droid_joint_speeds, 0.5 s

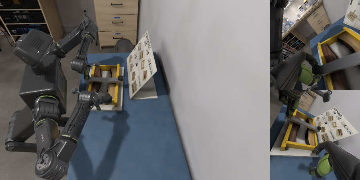R joints 144 73 -118 138 108 -60 16, 320 -180 125, 0 0 -100, 65 76 0, 49, tips 15 15 125, 24 79 125, 7 79 125, -10 40 66, -21 39 59. L joints 121 10 -91 124 131 -113 -159, 243 80 113, 0 1 -100, -1 -100 -1, 29, tips 17 -24 124, 24 -69 125, 7 -68 125, -10 -43 56, -22 -42 51. Torso joints 282. Base. Camera 334 -766 946, 18 61 -77, 97 -24 4

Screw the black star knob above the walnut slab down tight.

[0.00, 0.00, 0.00, 0.00, 0.00, 0.00, 0.00, 0.49, 0.000, 0.000, 0.000, 0.000, 0.000, 0.000, 0.000, 0.000, 0.000, 0.000, 0.000, 0.000, 0.000, 0.000, 0.000, 0.00, 0.00, 0.01, 0.00, 0.00, 0.00, 0.00, 0.63, 0.002, 0.045, 0.010, 0.002, -0.018, 0.003, 0.000, -0.024, 0.006, 0.000, 0.000, 0.000, 0.000, 0.000, 0.000, 0.000, 0.000, 0.000, 0.000]
